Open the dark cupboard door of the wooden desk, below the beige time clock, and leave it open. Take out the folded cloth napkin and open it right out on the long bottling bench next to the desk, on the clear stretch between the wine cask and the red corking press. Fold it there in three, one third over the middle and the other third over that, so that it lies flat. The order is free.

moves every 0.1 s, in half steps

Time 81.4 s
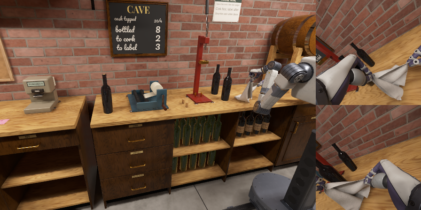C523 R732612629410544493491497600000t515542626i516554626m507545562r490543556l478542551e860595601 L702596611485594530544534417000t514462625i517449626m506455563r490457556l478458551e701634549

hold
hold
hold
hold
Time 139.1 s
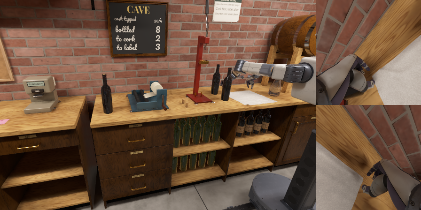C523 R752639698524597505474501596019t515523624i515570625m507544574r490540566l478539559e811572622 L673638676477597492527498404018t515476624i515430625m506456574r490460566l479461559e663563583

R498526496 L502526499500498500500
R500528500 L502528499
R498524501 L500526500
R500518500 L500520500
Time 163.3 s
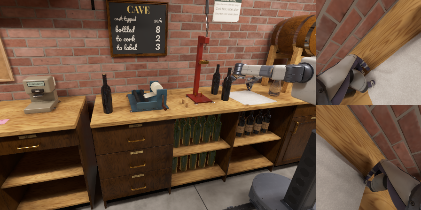C523 R751645698523597506473500596000t516540624i516554625m507545563r490543556l478542551e810576621 L679642676489599495526498403023t515479624i515426625m507457574r490460566l478461560e661569581

L496516502i500499500
L498516501
L498512501
hold
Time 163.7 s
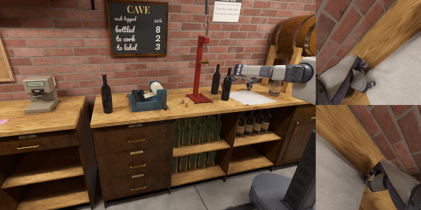C523 R751645698523597506473500596000t516540624i516554625m507545563r490543556l478542551e810576621 L679645676489599496526500403025t515481625i515425625m507457574r490460566l478461560e661570581

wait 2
L500504500
L498506501
L498508501
hold
L498510501
Lt500499499
hold
Li499500501
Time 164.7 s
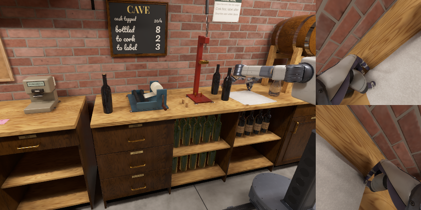C523 R751645698523597506473500596000t515540624i516554625m507545563r490543556l478542551e810576621 L679645677489599497526500403025t515481624i515426625m507457574r490460566l478461560e661571581

hold
L499510498498500501500t500500501
L497510499i500499500
L497510499498500501500
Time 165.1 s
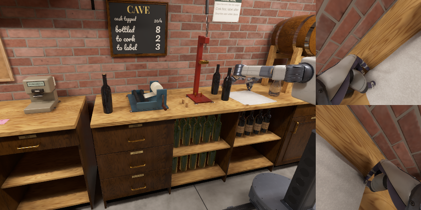C523 R751645698523597506473500596000t515540624i516554625m507545563r490543556l478542551e810576621 L679645677488599497526500403024t515481624i515426626m507457574r490460566l478461560e661570581

L497510499500500500500
Lt500501500
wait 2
Lt499501500
hold
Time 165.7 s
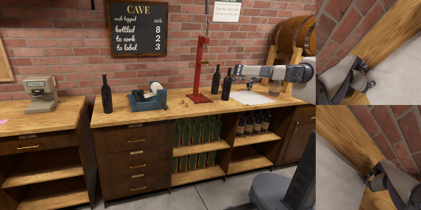C523 R751645698523597506473500596000t515540624i516554625m507545563r490543556l478542551e810576621 L679645677488599498526501403024t516481624i515426626m507457574r490460566l478461560e661570581

Li501500500
hold
Lt499496500i500506500
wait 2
Lt500495500i500507499
Li500507500
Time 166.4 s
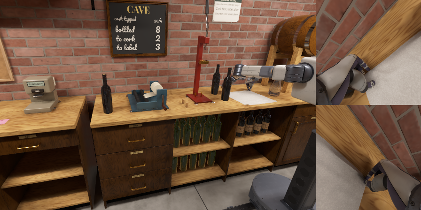C523 R751645698523597506473500596000t515540624i516554625m507545563r490543556l478542551e810576621 L679645676488599498526501403020t515479624i515430626m507457574r490460566l478461560e661570581

Li500507500
Lt501495500i501505500
Lt500495500i501507500
Lt500494500i501507500
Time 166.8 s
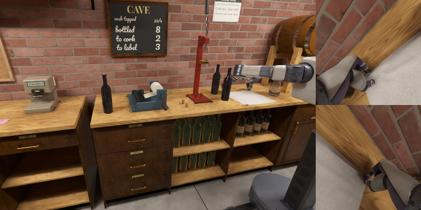C523 R751645698523597506473500596000t515540624i516554625m507545563r490543556l478542551e810576621 L679644677488599498526501403014t515476625i515437626m507457574r490460566l478461560e661570581

Lt500494500i501507500
Lt500494500i501509499
L499512498498500501500t500495500i501510499
Lt500495500i501510499
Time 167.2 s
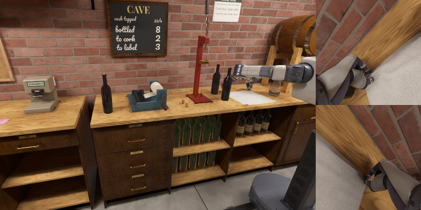C523 R751645698523597506473500596000t515540624i516554625m507545563r490543556l478542551e810576621 L679644677488599499526502403003t515468625i516442627m507457574r490460566l478461560e661570581

Lt500495500i501510498
Lt500494500i501508498
Lt501494500
Lt501493500
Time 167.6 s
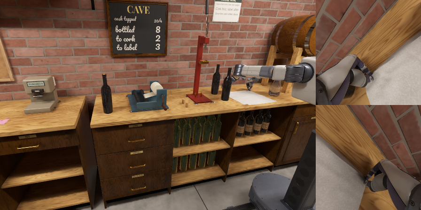C523 R752645698523597506473500596000t515540624i516554625m507545563r490543556l478542551e810576621 L679644676488599498526501403000t515464625i517450625m507457574r490460566l478461560e661570581

Lt501491499
Lt501492497i501506498
L498512501t501487495i502510496m500500498r500500498l501499498
Lt501485495i502513495m500500497r500500497
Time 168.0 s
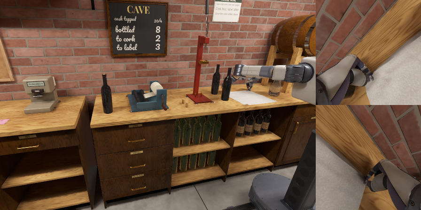C523 R752645698523597506473500596000t515540624i516554625m507545563r490543556l478542551e810576621 L679644676488599498526501403000t514464626i517450625m507457573r490460566l479461559e661570581

L498510501t501484495m500500497r500500497l501500497
Lm500500497r500500497l501500497
Lm500500497r500500497
Lm500500497r500500497l500500498
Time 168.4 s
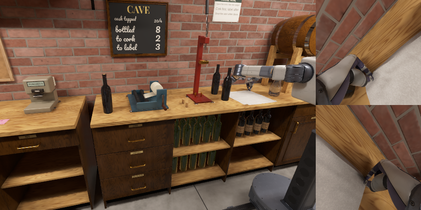C523 R752645698523597506473500596000t515540624i516554625m507545563r490543556l478542551e810576621 L679644677488599498526501403000t514464626i517451625m507457569r490460562l479460556e661570581

Lm500500497r500500497l500500498
R498500501 L499506498m500500497l500500498
R497494499 L501500497m500500497r500499497l500499498
R496484497501500502500 L504488498502500499500m500500497l500499498
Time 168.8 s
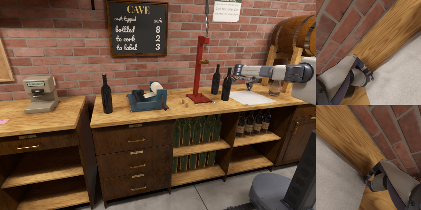C523 R751644698523597506473500596000t515540624i516554625m507545563r490543556l478542551e811576621 L679644676488599497526501403000t514464626i517451625m507457565r490460559l479460553e661570581

R495472494502500504500t500507498i501493498 L507474496m500499498
R496470493503500505500t500504499i501496499m500500501r500500501 L509468495504498498500r500499499l500499499
R499474494t500503499i500497499m500500502r500499502l501499502 L507474496t502485496i502510496m500499499l500499499
R500486496499500503500m500499503r500499503 L504484498t501488497i501507498m500499500r499498500l500499500
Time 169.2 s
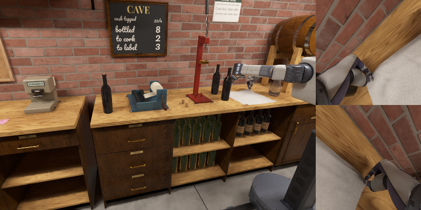C523 R751639697520598508473498596000t515540624i516554625m507545564r490543557l478542551e814574622 L680639675489599499527502404000t515464626i517451625m507456563r490459557l478459551e659568580

Rm500499503l501499502 Lt501489497i501506498m500500502r499499501l500500501
R498500501r500499502l500499502 Lm500500503r500500502l501501502
Lm500501503l501501502
Rm500500501 Lr500500502
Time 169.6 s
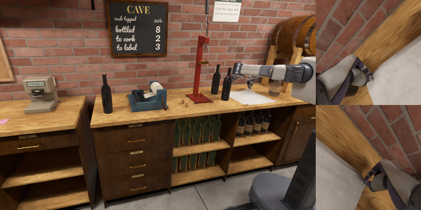C523 R750638696519598507473499596000t515540624i516554625m507544567r490542560l478540554e814574622 L680638676489599499527502404000t514464626i517450625m507456566r490458559l479459553e658567579

Ll500500501
Lm500500501
R500494496503498501500 L503492496502500499500
R502482483507498505500 L509480486506502499500
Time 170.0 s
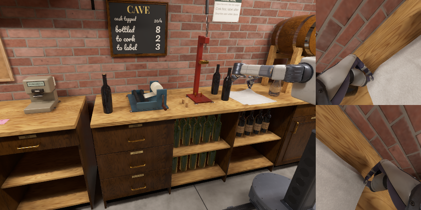C523 R750637696519598508472497596000t515540624i516554625m507544567r490541560l478540554e815573622 L681637675489599500527503404000t514464626i517450625m507456567r490458560l478459554e658567579

R506466468512498510500 L514464470515502499500
R509452448518496513500 L523452452522502500500e448474460
R513452433523496515500t500504499i501496499e582484494 L526452437526502502500
R518462421526494516500t500505499i501495499e587490486 L529462424530502505500t501488497i501508497
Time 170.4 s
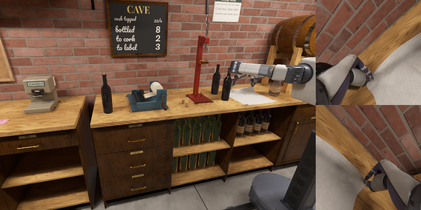C523 R752628685509597523471481594000t515540624i517554625m507544567r490541560l478540554e829571621 L685628665488598516525519405000t514464626i517450625m507456567r490458560l478459554e649563572

R520478417528494515500t500506498i501494498m500500499r500500499l501501499e580504481 L528478420532502506500t501487497i501509497m500500499r500500499
R526500415531494513500t500508498i501493498m500501498r500501498e571526477 L526500415532502506500t502486496i502510496m500500498l500500499
R526514419531496513500t500509497i501492497m500500497l500501498e561534475 L520514417531502509500t501485496i502511496r500499498l500500498
R528526423531496511500t501510497i502491497m500500497r500501498 L518526421531502509500t501484495i502513495m500499498r500499498l500499498
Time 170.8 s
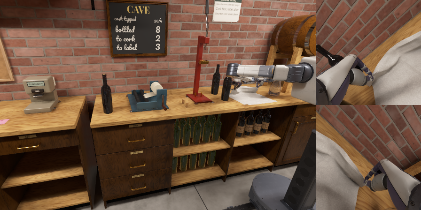C523 R756627669499590544470458586000t515540624i516554625m507544565r490542558l478541553e844574617 L690627649484591539522542412000t514463626i517449625m507456566r490458558l478459553e640566562

R526538433527496509500i502490496m500500498r500501498l500501498 L517536428529502508500i502514495m500499498r500499498
R524544442523496506500 L513542437524502508500t502484495m500499498r500499498l500499499
R521548453519498506500m500501499 L507548449518502509500
R519548463515498503500t500508497i501492497e511534483 L506550459514500506500m500500499
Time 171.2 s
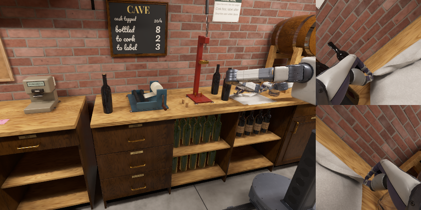C523 R761636658493581558471443577000t516541624i517554625m507545563r490543557l478542551e851584611 L692635637480582554518557420000t514463626i517450625m507455563r490457556l478458551e637577556

R515542472513498503500t500505498i500495498 L503544467511500503500t501485495i502512495
R511534478t500504499i500496499m500499502r500499501l500499502 L502534474506500503500t501488497i501509497
R508524485505500502500m500499503r500499502 L501522484505500504500t501490497i501508497m500501502r500501502l501501501
Rm499499503r500499503l501499502 Lt501490497m500501503l501501502
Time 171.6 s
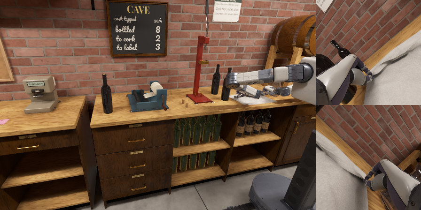C523 R763641654492578562471439574000t515540624i516554625m507544565r490542558l478541553e852589609 L692641633478579558517561423000t514463626i517449625m507455563r490457557l478458551e638583554

R502502499500500500500m499500502l501499502 Lm500501503r500501503
Ri501495498m500500502 Lm500500502l501501502
Lm500500502
hold
Ri501495499
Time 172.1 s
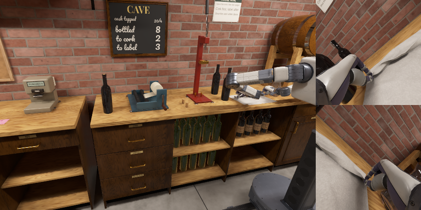C523 R763642654492578562471439574000t515540624i516554625m507544568r490542560l479540554e852589609 L692641633478579558517561423000t514464626i517451625m507456568r490458560l479460554e638583554

hold
L500498500
Rt500506498
hold
hold
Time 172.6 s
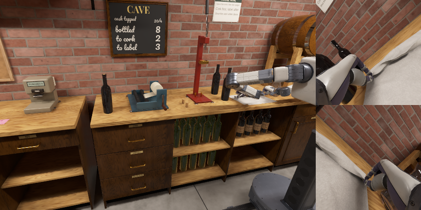C523 R763642654492578562471439574000t515540625i517553626m507544568r490542560l479540554e852589609 L692641633478579558517561423000t514464626i517451625m507456568r490458560l479460554e638583554

R503500496 L499500494
R503500489 L500502487
R506500481 L500502478
R507500478 L502502474e494498492
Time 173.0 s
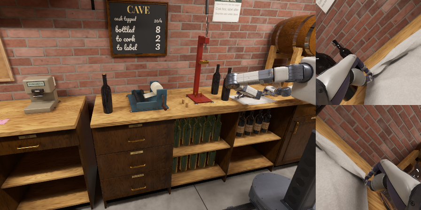C523 R764641652492578562471439574000t515540625i517553626m507544568r490542560l479540554e853589608 L692641630478579558517561423000t514464626i517450625m507456568r490458560l479460554e638583553

R508500480500502500500 L501502477
R506500486 L501500484
L500502491
hold
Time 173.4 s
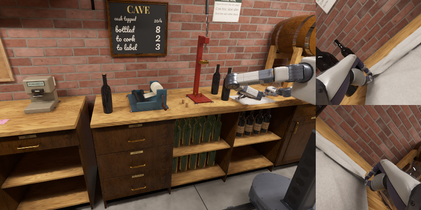C523 R765641649493578562472439574000t515540625i517553626m507544568r490542560l479540554e854590607 L692641627478579558517561423000t514464626i517450625m507456568r490458560l479460554e637583552

R500500500
L500500500
hold
R497498499 L501498502
R496494500 L504494503
R493490499 L507490505
R491486500e493490508 L508486507
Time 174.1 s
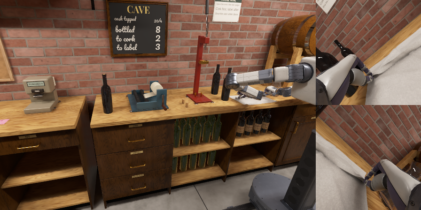C523 R764640649493578562472439574000t515540625i517553626m507544568r490542560l479540554e853590608 L693640627478579558517561423000t514464626i517451625m507456568r490458560l479460554e637583552

R489486501500498500500 L508484507
R491488500 L507486505
R496492500 L505492504
hold
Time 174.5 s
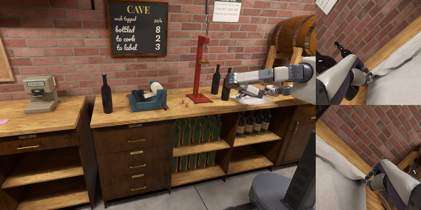C523 R762638649492578562471439574000t515540625i517553626m507544568r490542560l479540554e852588609 L695638628478579558517561423000t514464626i517451625m507456568r490458560l479460554e638582554

R498498501
hold
hold
Rt500505498 Lt501489497i501507498r500501501
Rt500500499i500501499m500500502r500499502l500500501 Lt501495498i500499500m500500502l500500502
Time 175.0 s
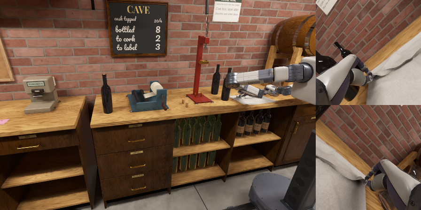C523 R762638649492578562471439574000t515540624i517553626m507544568r490542560l479540554e852588609 L694638629478579558517561423000t514464626i517450625m507456568r490459560l479460554e638582554

Rt500489500i499512500m500499505l500499502 Lt501507499i499487501m500500504r500502503l500501504
Rt500482500i498519500m499500506l501498503 Lt501515499i498476501m500500506r500502504l500501504
Rt500483500m500499504r500500502l501499503 Lt500517499i498479500l500501504
Ri499510500m500500502l500500502 Lt500511499i499488499r500500502l500500502
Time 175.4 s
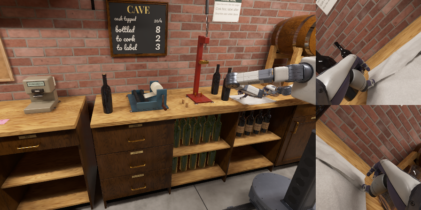C523 R762638649492578562471439574019t515523624i515571626m506543574r490541563l479538558e852588609 L694638629478579558517561423020t515477624i515428626m507456574r490461564l479461559e638582554

Rr500500502 Li500497499r500499502
Rt500498500r500500502l500500501 Lt500501500
Rl500500501
Rr500500502l500500501
hold
Rr500499501
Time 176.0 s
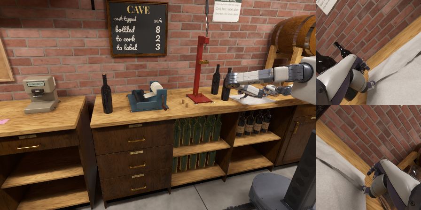C523 R762638649492578562471439574023t515520624i515573626m507543574r491540566l478539559e852588609 L694638629478579558517561423023t515480624i515427625m507456574r490460566l478461560e638582554

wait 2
L499498498
R503494496497500499500 L500492496499500498500
R506484490494502501500 L502486490494500497500
R510474484488502502500 L502476481488500495500
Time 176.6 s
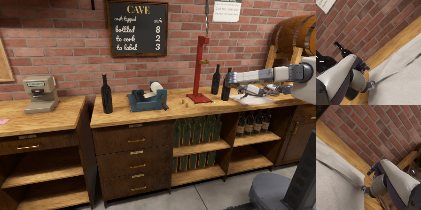C523 R763636648492580560472441576023t515520624i515573626m507543574r491540566l478539559e853588609 L695636627479581555518559421023t515480624i515427625m507456574r490460566l478461560e637581553

R512470476482502500500 L501468472485500492500e485470488
R518474466474502498500 L500472462479498490500e480466483
R522484459469502496500 L499484451471498488500e480466479
R524496454466502495500 L498496447467498488500
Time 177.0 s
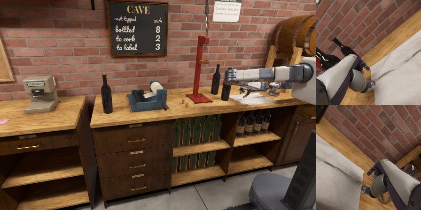C523 R767632640494590543472457586023t515520624i515573626m507543574r491540566l478539559e857583608 L695632618485590541523543413023t515480624i515427625m507456574r490460566l478461560e633575549

R523504452464500496500e520476494 L499504446466498486500
R523508452464500496500 L499508446468498485500
R524508454463500494500 L498510445466498486500
R523510452465500493500 L499510446467498488500
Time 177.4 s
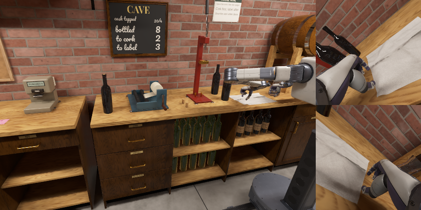C523 R772634629497598519472481594023t515520624i515573626m507543574r491540566l478539559e862579607 L695634606494598518527519406023t515480624i515427625m507456574r490460566l478461560e629571543

R522510455466500495500 L498508449469498487500
R517508464471500497500 L499508458474498489500
R513506473479500498500 L500506469480498492500
R506502486 L501504484489500497500
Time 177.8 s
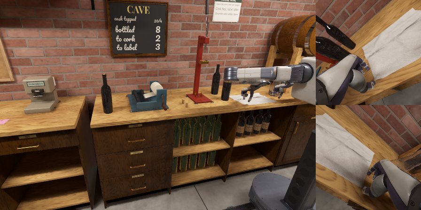C523 R775635621499600501471499596023t515520624i515573626m507543574r491540566l478539559e865577605 L695635597500600501529501404023t515480624i515427625m507456574r490460566l478461560e627569539

hold
R500500500 L500500500
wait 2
R500512504499502498500 L500510504498500501500e502498508
R501524506 L497522508e503500510
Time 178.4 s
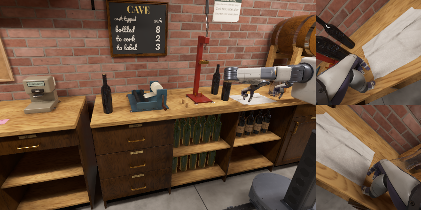C523 R775636621500600501472499596023t515520624i515573626m507543574r491540566l478539559e865577605 L695636597500600501529500404023t515480624i515427625m507456574r490460566l478461560e627568539

R499534507 L497534513500502500500
R499538507498502501500 L498540510500502500500
R500532504 L500534504
R500524500500500500500e496504502 L499522503
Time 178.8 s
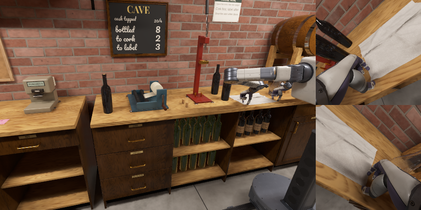C523 R775643623500600500473500596023t515520624i515573626m507543574r491540566l478539559e864580604 L694643599500600500528500404023t515480624i515427625m507456574r490460566l478461560e628571541

L500512500
hold
R500500500
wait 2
R500502500
R500504500 L500504500
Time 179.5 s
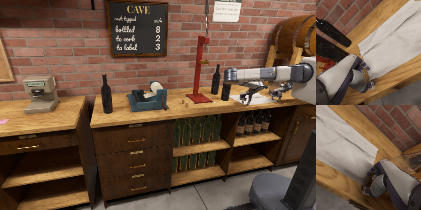C523 R775645623500600500473500596023t515520624i515573626m507543574r491540566l478539559e864580605 L694645599500600500528500404023t515480624i515427625m507456574r490460566l478461560e629572541

R500506500 L500506500
R500508500 L500508500
L500510500
hold
L500508500
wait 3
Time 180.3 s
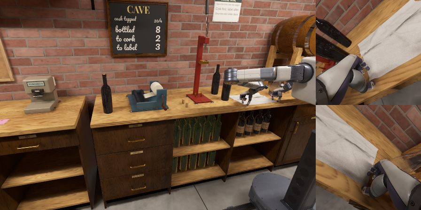C523 R775645622500600501473499596023t515521624i515573625m507543574r491540566l478539559e864580605 L694645599500600501528501404023t515480624i515427625m507456574r490460566l478461560e629572541

R500506500t500500501
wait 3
L500506500i500500501
Rt500499500 Lt501499501
hold
L500508500497500499500
hold
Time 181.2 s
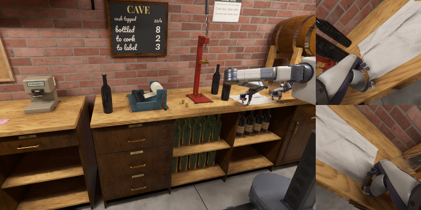C523 R775645622500600500473500596023t515521625i515573626m507543574r491540566l478539559e864580605 L694644599500600500528500404022t515479625i515427626m507456574r490460566l478461560e629572541

Lt500500499
Rt500505500i500494500 Lt500493499i500508499
Rt500506500 L500508500
Ri500494500 Lt500495500
Rt500507500i500493500 Lt500497500i501506500
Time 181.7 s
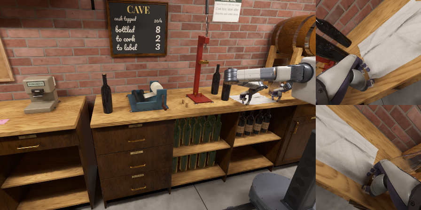C523 R775644622500600500473500596019t515523625i515570626m507543574r491540566l478539559e864580605 L694645599500600501528501404014t515473624i515433625m507456574r490460566l478461560e629572541

Ri500493499 Lt500497500
Rt500507499i501492499 Lt500496500i501505500
Rt500507499i501493499 Lt500496500i501506500
Lt500496500i501506500
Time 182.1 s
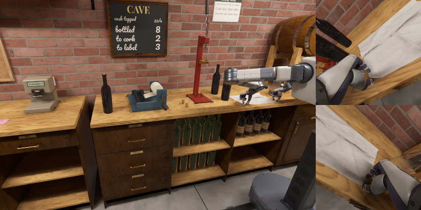C523 R775645622500600500472500596010t514528625i516562625m507543574r491540566l478539559e864580605 L694644599500600501528501404008t515469624i515436626m507456574r490460566l478461560e629572541

Ri500496500 Lt500496500i501506500
Rt500506500 Lt500496500i501507499
Ri500496501 Lt500496500i501507499
R501506502t501506499i501496500 Lt500496500i501507500
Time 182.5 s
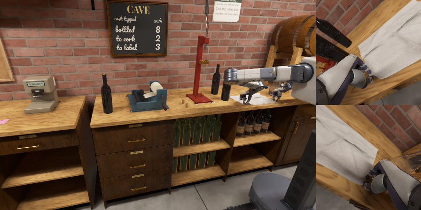C523 R775644622500600500472500596004t514532625i516558626m507543574r491540566l478539559e864580605 L694645599500600501528501404000t515465624i516443626m507456574r490460566l478461560e629572541

Rt501508499i501495500 Lt500496500i500505500
Ri501494499 L499510498t500496500i501506499
Rt500504500i501494499 Lt500496500i501507498
Rt500504500i501494499 L500508496t500495500
